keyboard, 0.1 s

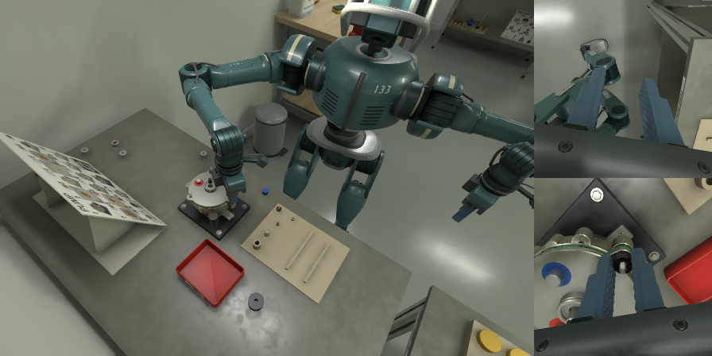R -61 644 456, 0 100 -1, 41 -1 -91, 17. L 558 596 393, 0 100 1, -77 1 -64, 32. Base. Camera 777, 5 77 63, 100 -6 0

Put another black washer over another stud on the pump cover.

R> x17
